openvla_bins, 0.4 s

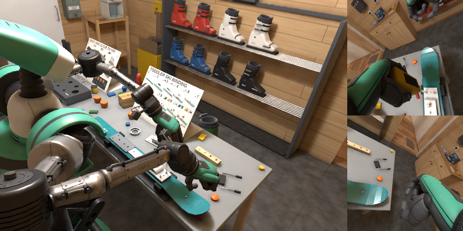R 81 223 742, -4 83 56, 92 -19 34, 6, tips 17 32 107, 18 63 108, 6 44 74, -10 40 66, -21 39 59. L -22 113 921, -3 84 55, -95 -19 24, 36, tips 9 -22 124, 23 -71 125, 5 -73 126, -13 -63 121, -28 -68 109. Base. Camera 817, 5 -83 -55

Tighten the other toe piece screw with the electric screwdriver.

128 128 128 128 128 128 15 128 128 128 128 128 128 128 128 128 128 128 128 128 128 128 128 126 127 128 121 123 55 130 128 128 128 128 128 128 127 128 128 129 127 128 128 128 128 128 128
